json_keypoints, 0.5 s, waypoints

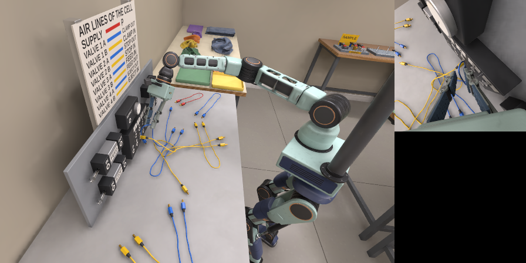R 614 371 117, -9 52 -85, 98 18 0, 22. Base. Camera 3 850 692, 46 -63 -62, -76 -64 8
{"arm": {"points": [625.0, 308.6, 219.0, 593.0, 366.8, 116.9, 634.3, 374.5, 117.0]}, "base": [0.0, 0.0, 0.000]}

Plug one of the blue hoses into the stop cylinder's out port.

{"arm": {"points": [625.1, 308.5, 219.3, 604.0, 368.7, 117.2, 623.7, 372.4, 117.3]}, "base": [0.2, 0.1, 0.000]}
